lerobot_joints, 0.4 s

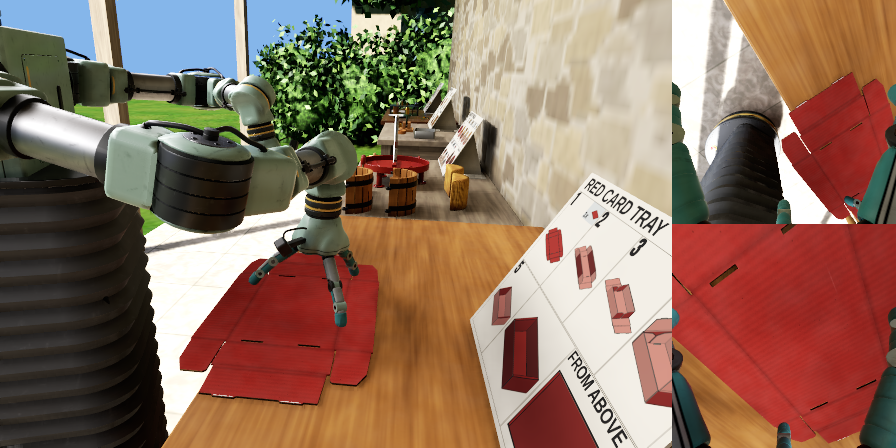R joints 75 31 -85 89 -132 106 104, 522 -157 813, -6 3 -100, -16 99 4, 142, tips 0 -110 127, 96 55 129, -94 54 130. L joints 84 41 -88 115 -135 99 23, 490 160 890, 19 -8 -98, 92 -35 21, 142, tips 0 109 127, 95 -55 129, -95 -55 129. Torso joints 330. Base. Camera 392 -881 1187, 21 93 -31, 98 -21 1
{"right_j1.pos": 75.3, "right_j2.pos": 31.3, "right_j3.pos": -85.2, "right_j4.pos": 88.7, "right_j5.pos": -132.2, "right_j6.pos": 105.7, "right_j7.pos": 104.4, "right_grip.pos": 100, "right_thumb_x.pos": 0.0, "right_thumb_y.pos": -109.6, "right_thumb_z.pos": 127.0, "right_index_x.pos": 95.6, "right_index_y.pos": 55.1, "right_index_z.pos": 128.5, "right_middle_x.pos": -94.1, "right_middle_y.pos": 54.2, "right_middle_z.pos": 129.7, "left_j1.pos": 84.3, "left_j2.pos": 41.3, "left_j3.pos": -88.3, "left_j4.pos": 115.0, "left_j5.pos": -134.9, "left_j6.pos": 99.3, "left_j7.pos": 22.9, "left_grip.pos": 100, "left_thumb_x.pos": 0.0, "left_thumb_y.pos": 109.1, "left_thumb_z.pos": 127.3, "left_index_x.pos": 95.4, "left_index_y.pos": -54.9, "left_index_z.pos": 129.0, "left_middle_x.pos": -95.5, "left_middle_y.pos": -54.9, "left_middle_z.pos": 129.1, "t1.pos": 329.9, "forward.pos": 0.0, "left.pos": 0.0, "turn_left.pos": 0.0}

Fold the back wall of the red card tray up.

{"right_j1.pos": 72.9, "right_j2.pos": 30.6, "right_j3.pos": -86.0, "right_j4.pos": 86.9, "right_j5.pos": -133.2, "right_j6.pos": 103.4, "right_j7.pos": 103.6, "right_grip.pos": 100, "right_thumb_x.pos": 0.0, "right_thumb_y.pos": -109.4, "right_thumb_z.pos": 127.1, "right_index_x.pos": 95.5, "right_index_y.pos": 54.7, "right_index_z.pos": 128.9, "right_middle_x.pos": -95.0, "right_middle_y.pos": 55.5, "right_middle_z.pos": 128.8, "left_j1.pos": 84.3, "left_j2.pos": 41.4, "left_j3.pos": -88.3, "left_j4.pos": 115.0, "left_j5.pos": -134.9, "left_j6.pos": 99.3, "left_j7.pos": 22.9, "left_grip.pos": 100, "left_thumb_x.pos": 0.0, "left_thumb_y.pos": 109.5, "left_thumb_z.pos": 127.0, "left_index_x.pos": 95.8, "left_index_y.pos": -55.0, "left_index_z.pos": 128.8, "left_middle_x.pos": -95.8, "left_middle_y.pos": -55.0, "left_middle_z.pos": 128.8, "t1.pos": 329.9, "forward.pos": 0.0, "left.pos": 0.1, "turn_left.pos": 0.0}
